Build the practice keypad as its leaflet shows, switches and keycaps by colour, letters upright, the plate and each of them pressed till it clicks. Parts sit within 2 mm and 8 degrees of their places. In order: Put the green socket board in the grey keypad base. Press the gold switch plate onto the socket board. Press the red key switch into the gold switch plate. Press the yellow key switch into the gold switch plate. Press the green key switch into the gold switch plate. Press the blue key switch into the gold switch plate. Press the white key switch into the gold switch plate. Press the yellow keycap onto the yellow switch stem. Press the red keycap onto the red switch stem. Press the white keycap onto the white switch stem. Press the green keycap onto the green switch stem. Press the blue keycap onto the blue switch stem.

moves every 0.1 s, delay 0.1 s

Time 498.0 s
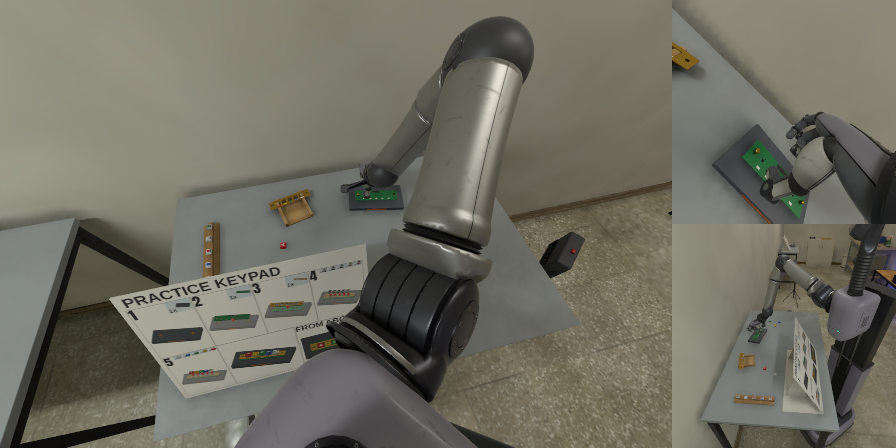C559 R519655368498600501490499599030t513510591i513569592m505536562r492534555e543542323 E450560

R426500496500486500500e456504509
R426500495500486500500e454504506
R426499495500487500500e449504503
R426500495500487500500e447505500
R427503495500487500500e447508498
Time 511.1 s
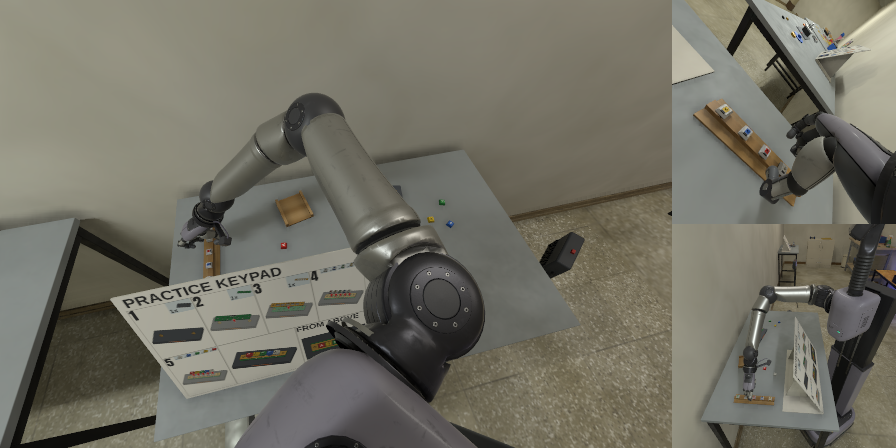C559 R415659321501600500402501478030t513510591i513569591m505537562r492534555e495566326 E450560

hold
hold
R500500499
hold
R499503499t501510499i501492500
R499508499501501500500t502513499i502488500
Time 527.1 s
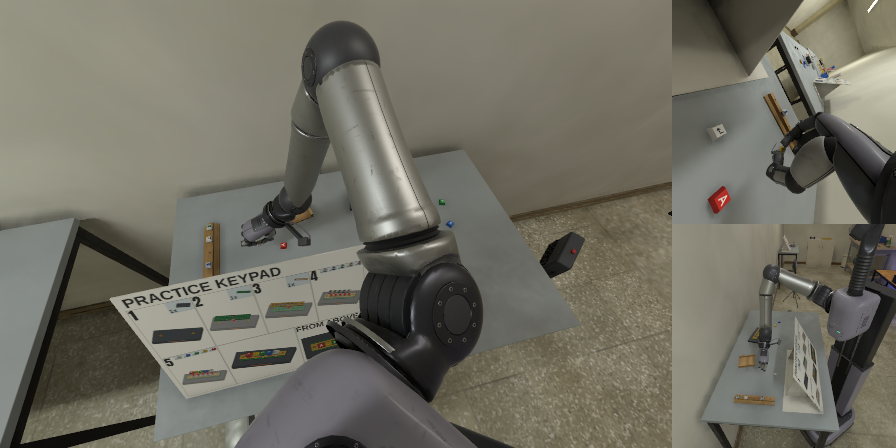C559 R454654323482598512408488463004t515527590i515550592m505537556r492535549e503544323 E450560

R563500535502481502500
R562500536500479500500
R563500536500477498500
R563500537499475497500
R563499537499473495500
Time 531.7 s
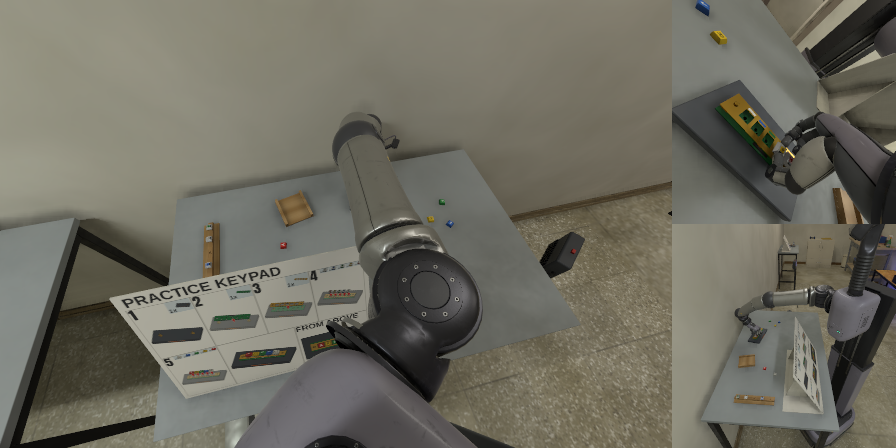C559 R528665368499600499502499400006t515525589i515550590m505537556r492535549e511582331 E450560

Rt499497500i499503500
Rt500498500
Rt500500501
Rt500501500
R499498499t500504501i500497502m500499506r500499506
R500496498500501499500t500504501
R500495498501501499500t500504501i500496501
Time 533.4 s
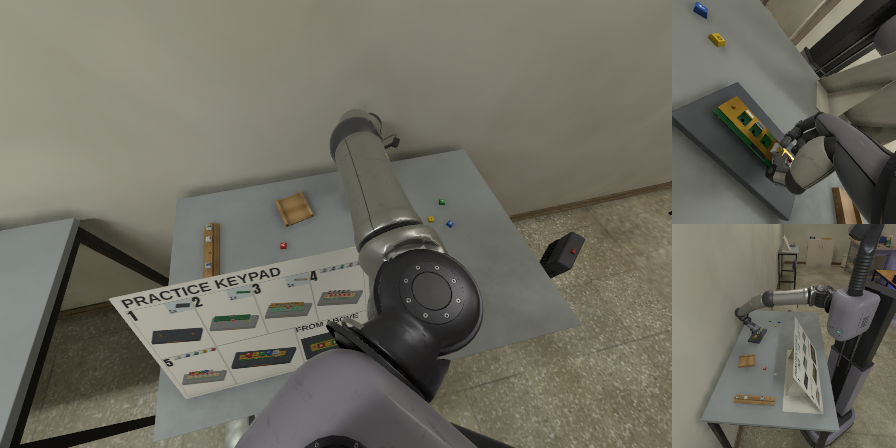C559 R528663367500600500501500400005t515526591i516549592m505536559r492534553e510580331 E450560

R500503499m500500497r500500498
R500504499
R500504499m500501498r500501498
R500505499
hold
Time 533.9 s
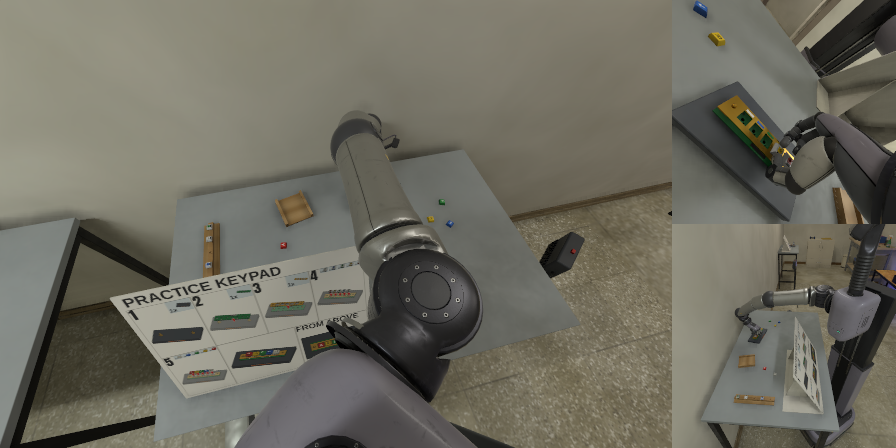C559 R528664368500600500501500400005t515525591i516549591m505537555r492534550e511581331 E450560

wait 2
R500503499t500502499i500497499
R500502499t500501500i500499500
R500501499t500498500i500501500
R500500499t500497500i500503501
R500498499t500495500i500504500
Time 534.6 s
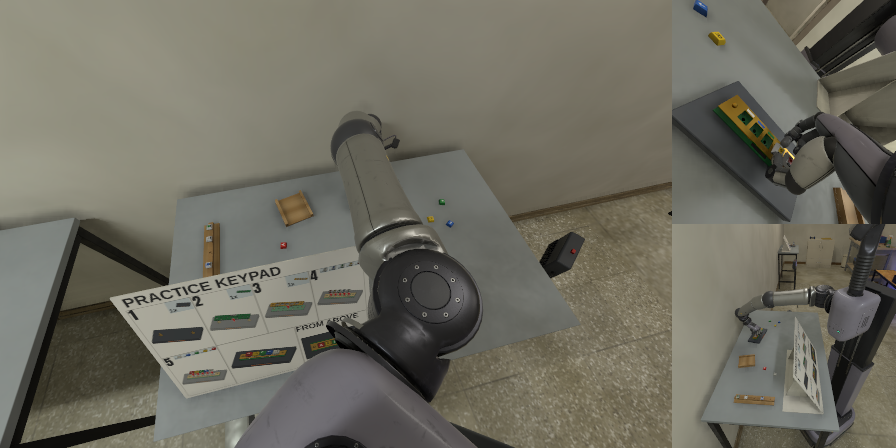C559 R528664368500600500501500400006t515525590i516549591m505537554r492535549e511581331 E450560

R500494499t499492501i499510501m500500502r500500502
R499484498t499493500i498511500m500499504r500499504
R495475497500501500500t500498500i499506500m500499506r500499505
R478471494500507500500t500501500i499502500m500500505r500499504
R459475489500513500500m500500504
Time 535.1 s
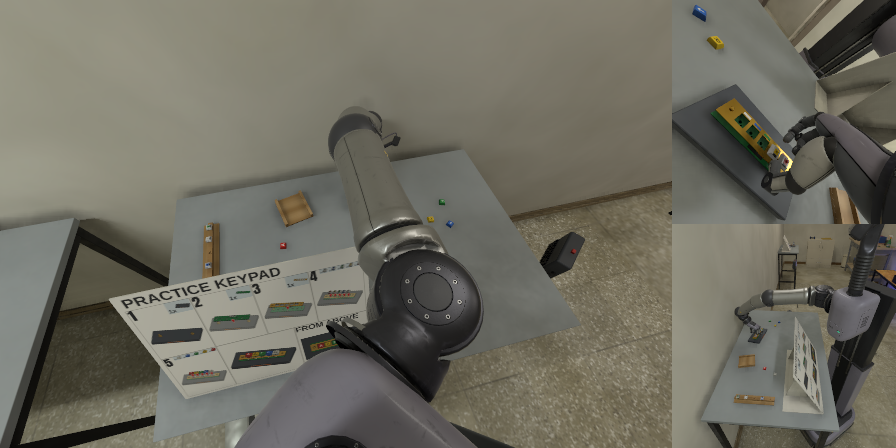C560 R527661367500600500501500400019t514517590i514560591m505536558r492534552e509577330 E450560

R442483486500519500500r500500502
R432491483500522500500
R428496482499524500500
R426498481499524500500
R427499482499524500500
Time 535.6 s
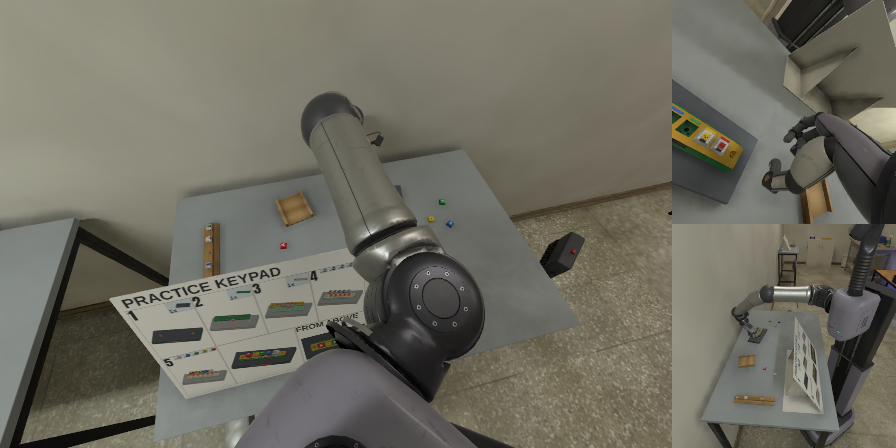C559 R506655362500600500477500403017t514519591i514560591m505536562r492534556e499567327 E450560

R426499481500524500500
R427499482500525500500
R426498482500525501500
R427499482500525501500
R427499481500524501500
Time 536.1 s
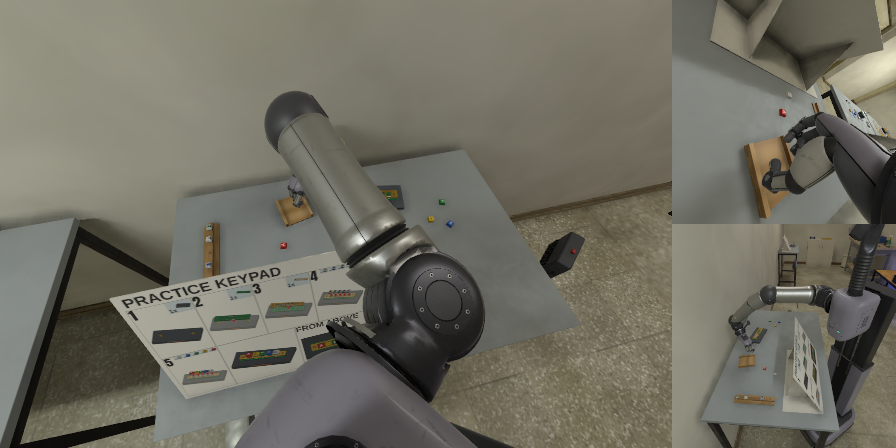C559 R477655356501600500446500416017t514519591i514560591m505536562r492534556e487563321 E450560

R427499481500524500500
R427499481500524500500
R427499482500524500500e479496480
R427499482501524501500
R427498482501524501500
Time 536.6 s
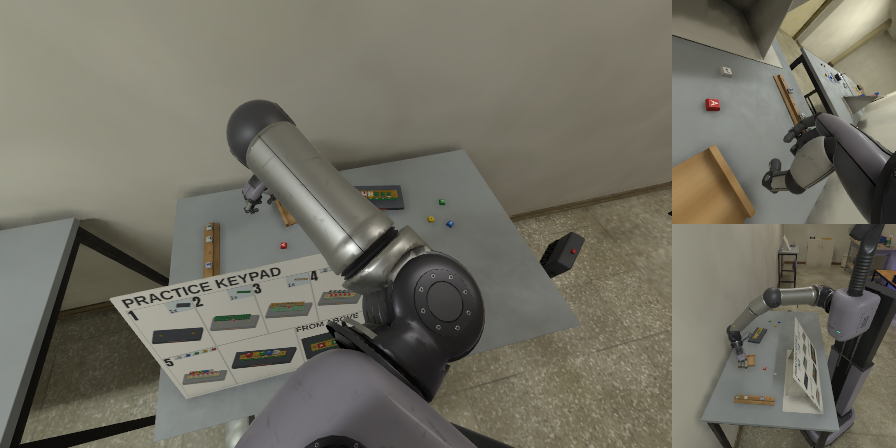C559 R448655349501600500421500438017t514519591i514560591m505536562r492534556e477561313 E450560

R427499481501525501500
R427501481500524501500
R431504482500523501500
R447512486500518501500
R466520491501512500500
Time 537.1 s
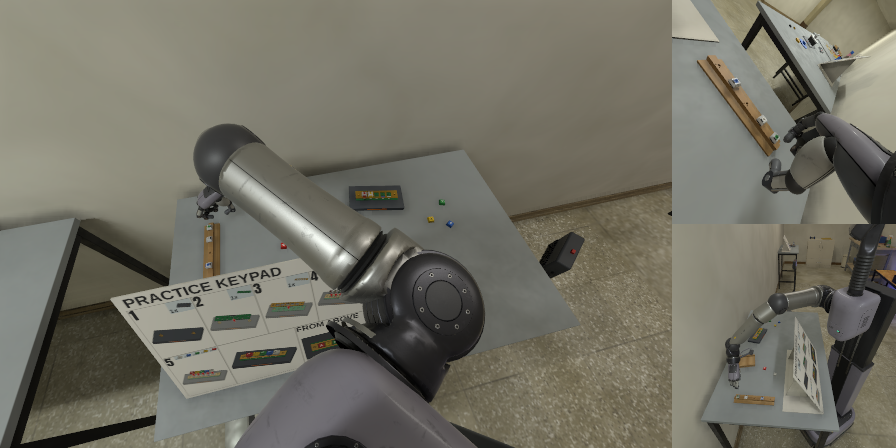C559 R418655342500600500405500468017t514519591i514560591m505536562r492534556e468564304 E450560

R483519495
hold
hold
R501500499500500501500
hold
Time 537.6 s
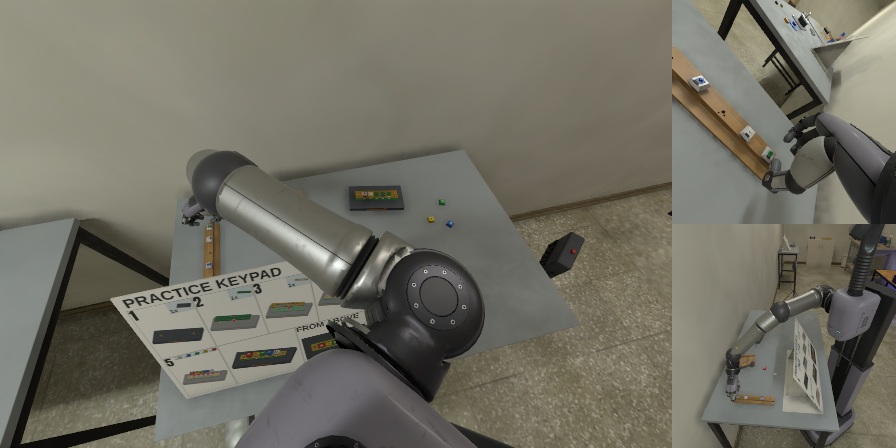C559 R410661340501600500402501478017t514519591i514560591m505536562r492534556e466571301 E450560

hold
hold
R500505499500499500500t500502500
R500511499t500503499i500497499r500500499
R500515499t500503500i500497500r499500500
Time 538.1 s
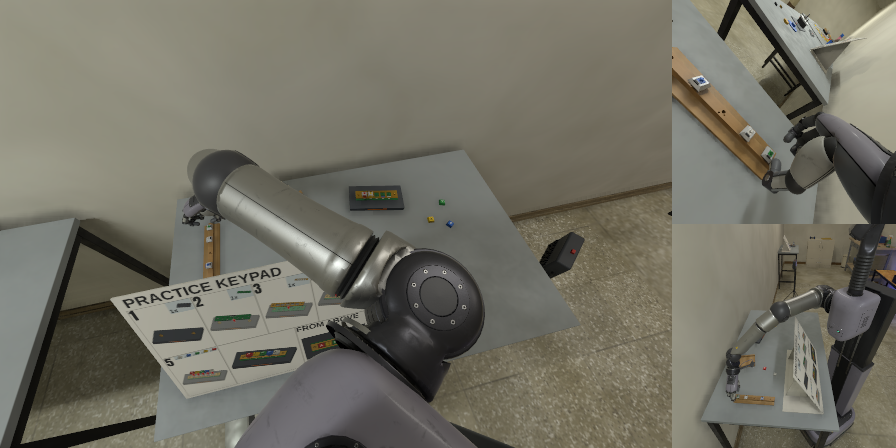C559 R410661340500600500403500478017t514519591i514560591m505536562r492534556e466571302 E450560

R500514499t500502499r500500499
R500509499t501505499i501495499m500500498r500500498
Rt500499500i500499500m500500501r501500500
Rt500502500i500496499m500500499r500500499
Rt500499501i500501501m500500501r500500502
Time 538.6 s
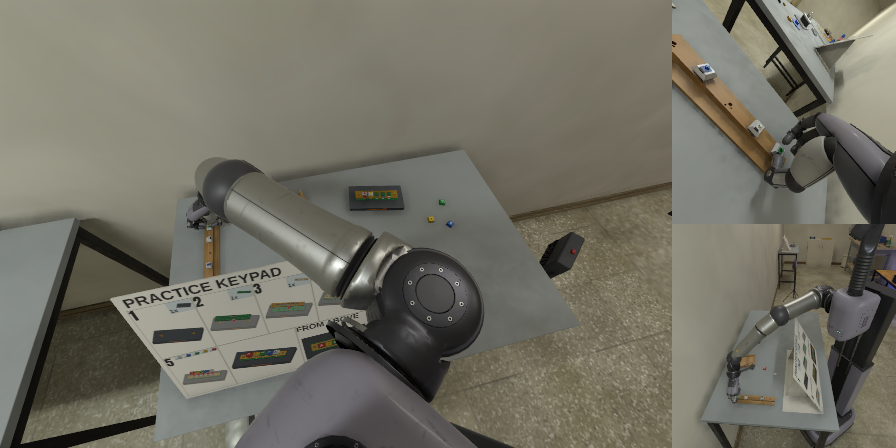C559 R410666340500600500403500477010t514524590i515555591m505536561r492534554e467576303 E450560

Rt500502500i500497500r500500501
Rt500500501i500501501
Rt500504500i500496500
Rt500504500i500496500
Rt500504500i500495500
Rt500503500i500495500
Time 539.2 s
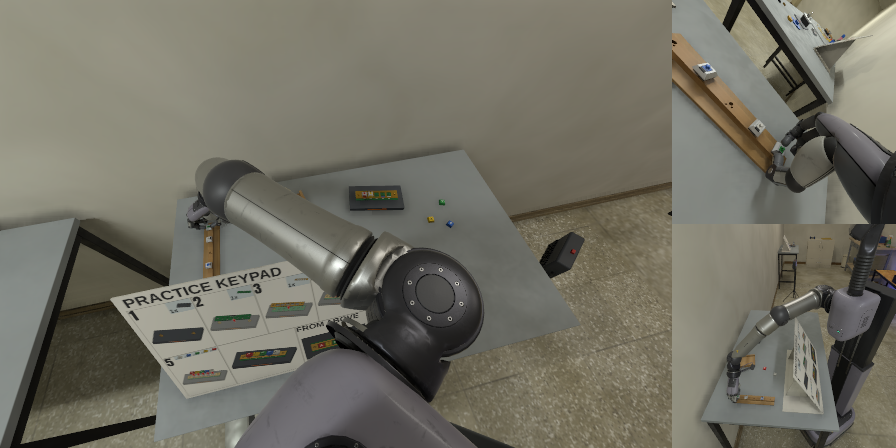C559 R410666340500600500403500477005t514527591i515551591m505536562r492534555e467576303 E450560

Rt500498500i500499500
Rt500501498i500498498m500500499r500500499
Rm500500497r500500497
Rt501504499i501497499
Rm500500497
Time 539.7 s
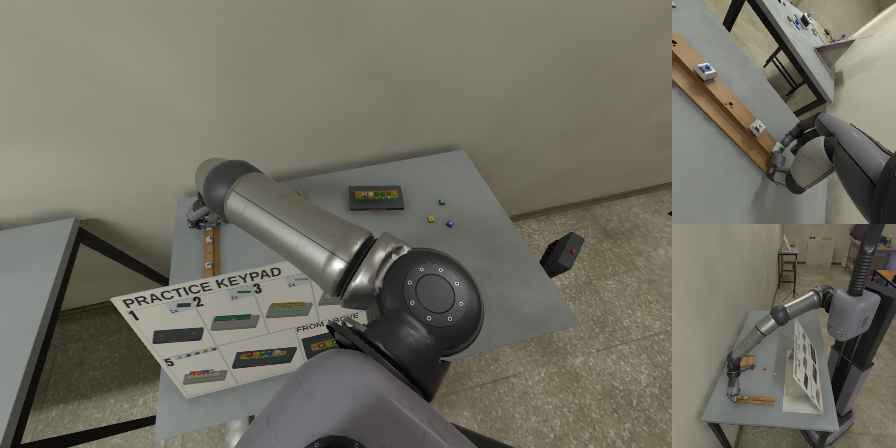C559 R410666340500600500403500477004t514526590i515550591m505536560r492534554e467576303 E450560

Rm500500497r500500498
hold
Rr500501498
Ri500496498
R500496499
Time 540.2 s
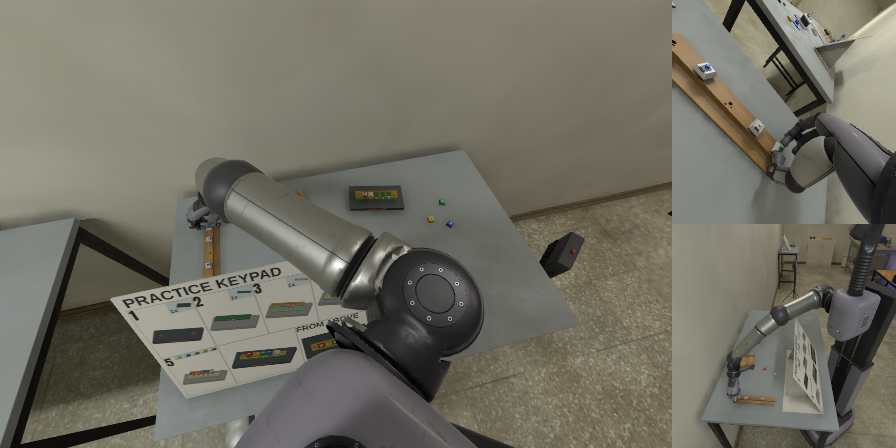C559 R409666340500600500403500477004t515527591i516550592m505536557r492534551e467576303 E450560

R500492499
R501480499
R504470500501498500500
R520468503500493500500
R539472507500488500500
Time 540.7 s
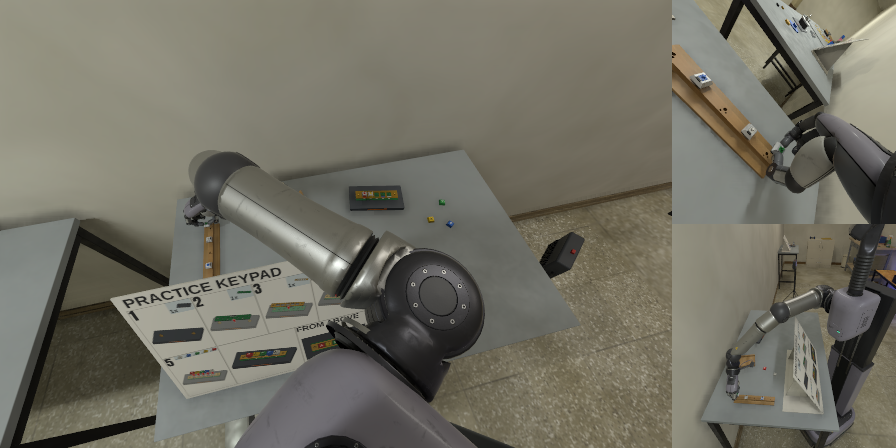C559 R410660340500600500403500476004t515527591i515550592m505536557r492535550e466572302 E450560

R556482511500483500500
R565490514500480500500e520480521
R569496514500478500500e523487524
R571498515500478499500
R571499514500477499500
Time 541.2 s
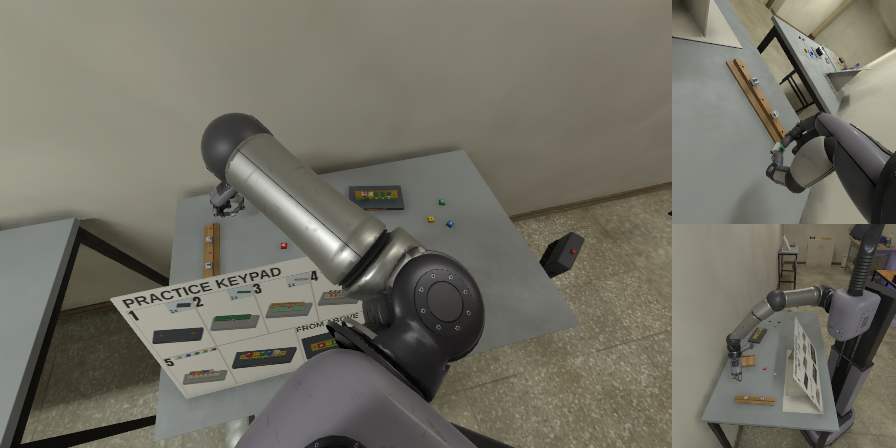C559 R432655345499600501412500453004t515527591i515550592m505536557r492535550e472561308 E450560

R571499514500477499500
R571499514499477500500
R570499514499478500500
R570499514499478500500
R570499514500478499500
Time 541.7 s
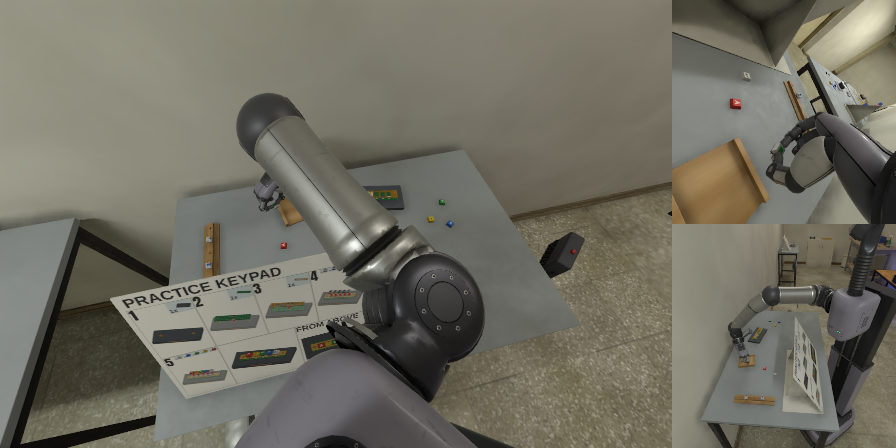C559 R461655351499600500430500428004t515527591i515550592m505536557r492535550e481560316 E450560

R571499514500478499500
R571500514500478499500
R570500515500478500500e528510517
R570499515500478500500e529510516
R570499515500478499500
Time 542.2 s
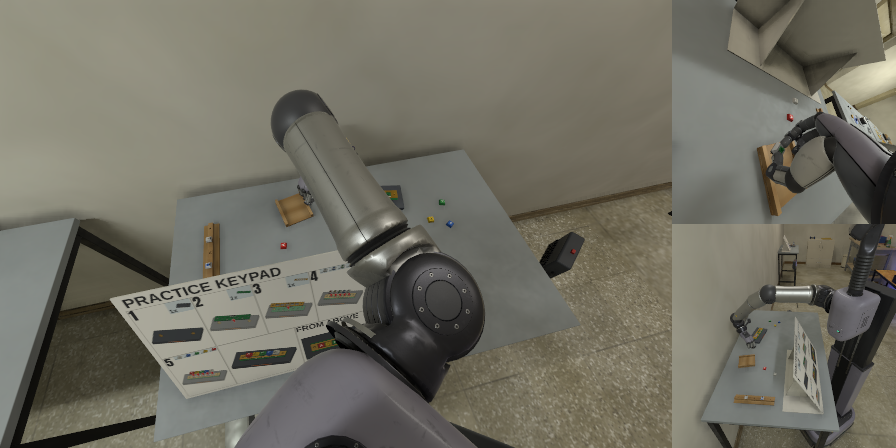C559 R489655358499600500455500411004t515527591i515550592m505536557r492535550e490564323 E450560

R570499514500478499500
R570499514500478499500
R570500514500478500500t499502498m500501499
R569502514501478500500
R565506513501480500500
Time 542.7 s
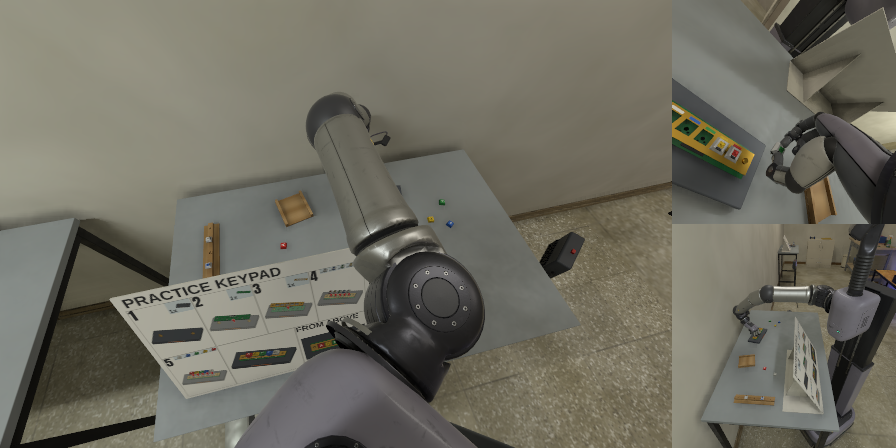C559 R517655364500600500485499401004t515527591i515550592m505537556r492535550e502569329 E450560

R548514509501485499500
R530520505500490499500
R513518502
hold
hold
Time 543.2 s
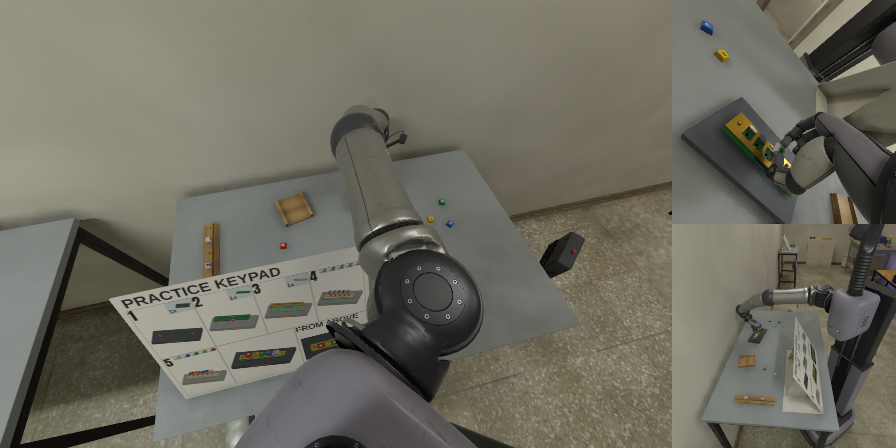C559 R532661367500600500502500400005t514526590i515549592m505537556r492535550e510578331 E450560

hold
hold
R500501499499501500500
R500503499498501501500
R501506499
R500507499
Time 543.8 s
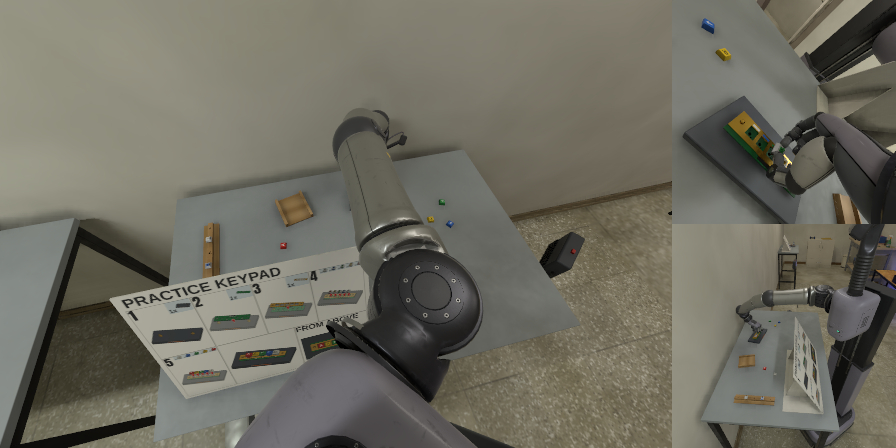C559 R533662367500600499501499400005t514526590i515549592m505537556r492535550e512580331 E450560

R500507499
R499506499
R500506499
R500505499
R500505499
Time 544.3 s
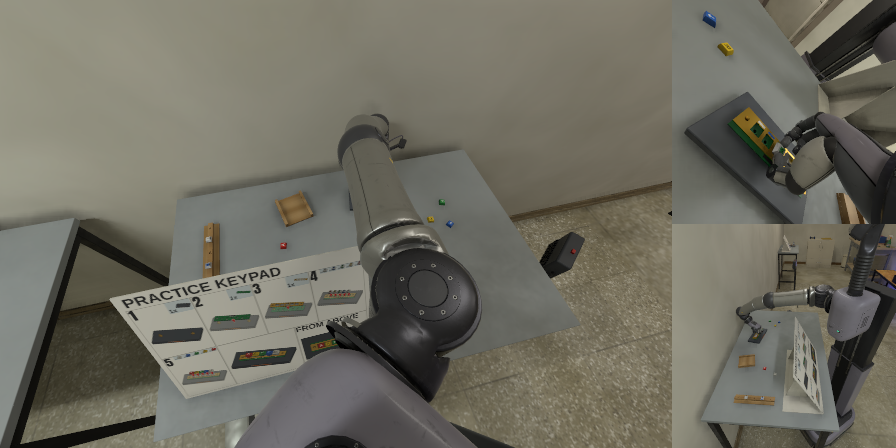C559 R533664367499600498501498400005t514526590i515549591m505537556r492535550e514584331 E450560

hold
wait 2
R500503499t500502500i500498500
R500502499t500501500i500499500
R500501499t500499500i500501500
R500500499t500497500i500502500
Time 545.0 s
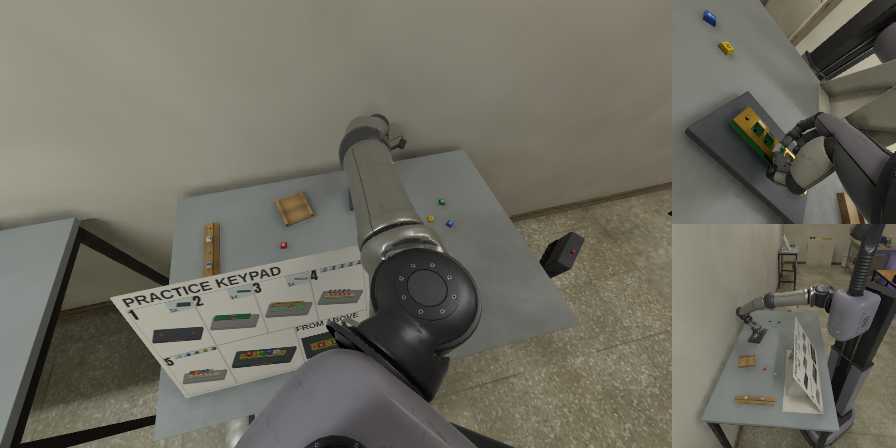C559 R533665368499600498501498400005t514526590i515550591m505537556r492535550e514584331 E450560

R500499499t500496501i500504500
R500496498t499494502i499505501
R500486498t499492502i498509501m500499503r500499502
R496475497500501500500t500492502i499507501m500499504r500499504
R482470490500506500500t500497500m500500505e481464500
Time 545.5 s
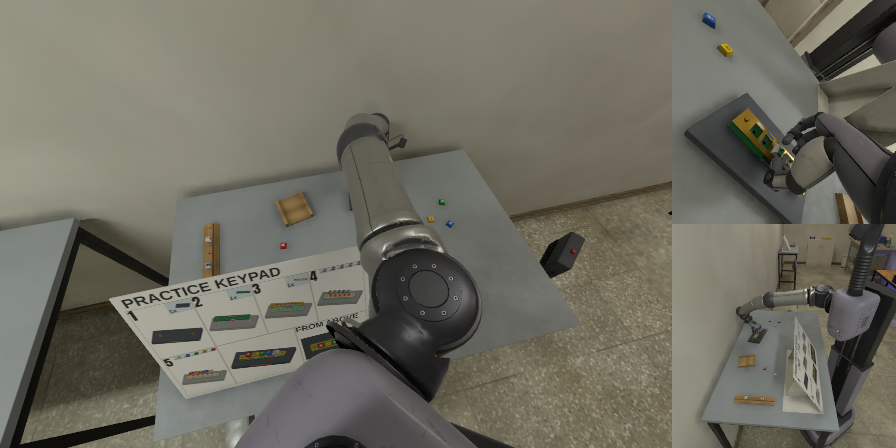C559 R533663367499600498501498400015t513519591i514557591m505537557r492534551e513583331 E450560

R465472482500511500500t501501499m500500504r500500503e474459497
R449481474500517500500e467459491
R440489469500520499500e465464488
R435495467500521499500
R434498466500522500500
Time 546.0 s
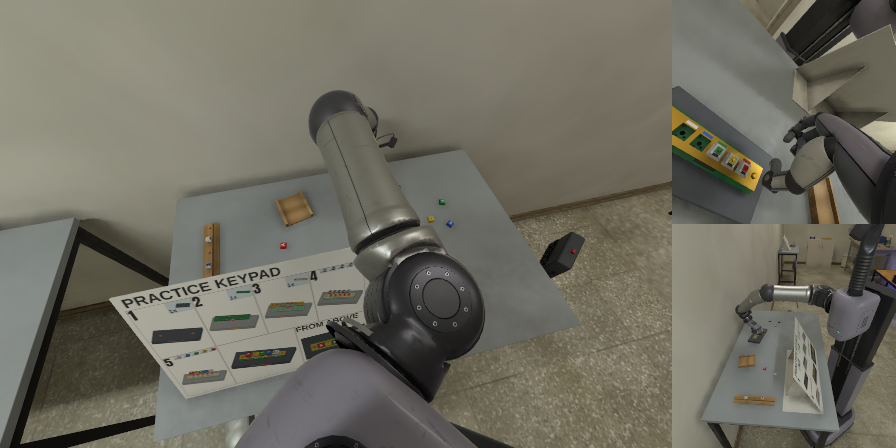C559 R517655360499600499483499402017t514519590i514560591m505536562r492534555e503568329 E450560

R433499466500522500500
R434499466500523500500
R434499467500522500500
R434499467500522500500
R434499467500522500500e477481479
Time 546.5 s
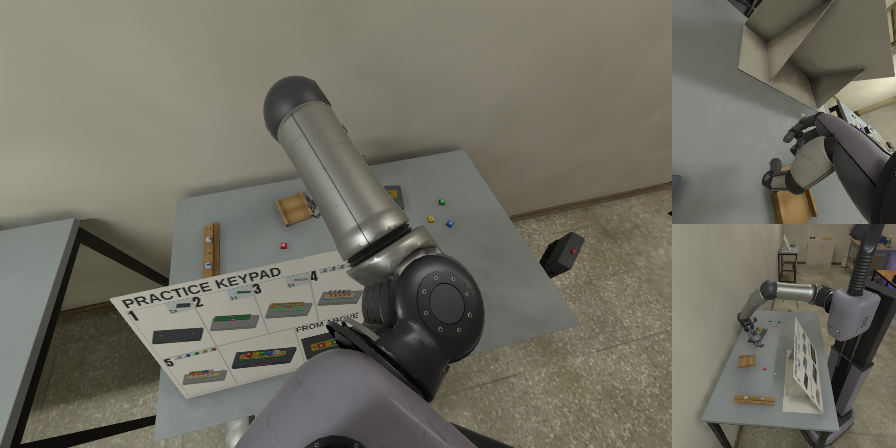C559 R490655347499600500454499411017t514519590i514560591m505536562r492534555e489558321 E450560

R434499466500522500500
R434499466500522500500
R434499466500522500500
R434499466500523500500
R434499466500523500500
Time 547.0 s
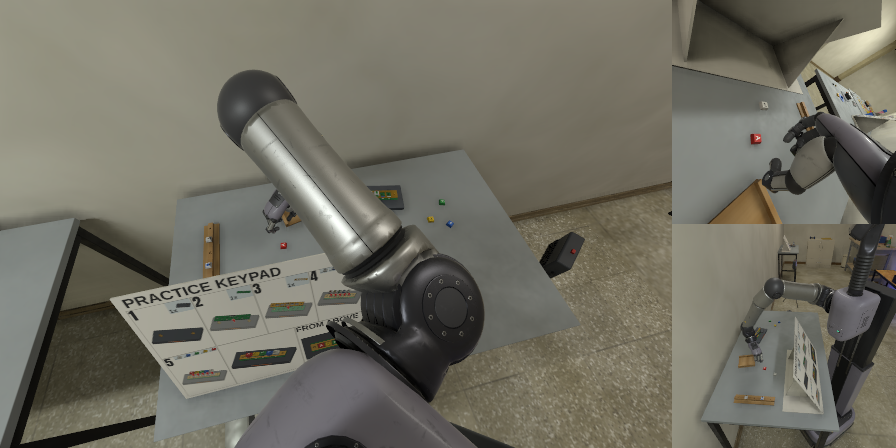C559 R463655334500600500429500430017t514519590i514560591m505536562r492534555e479551312 E450560

R434499466500523500500
R434499467500522500500
R434499466500522500500
R434499467500522500500
R435501467501522501500e487499479
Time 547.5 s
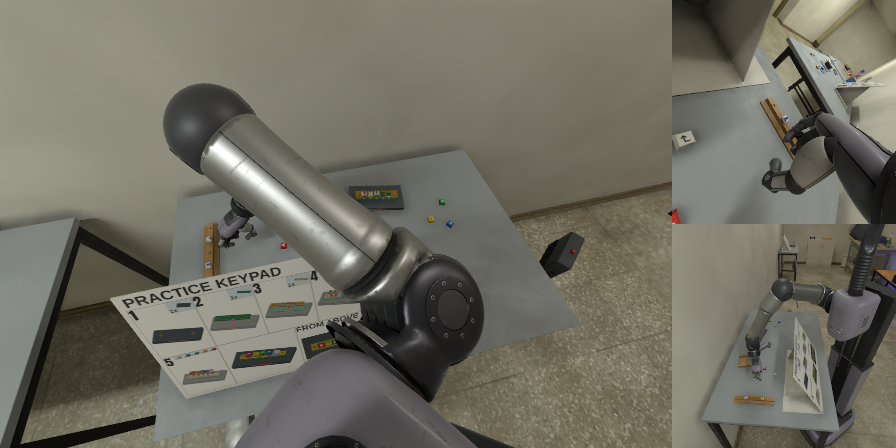C559 R437655321500600500411500455017t514519590i514560591m505536562r492534555e470548300 E450560

R438504468500521501500e494502491
R453513475500516501500e499510505
R470519484500510500500e499516509
R486518493
hold
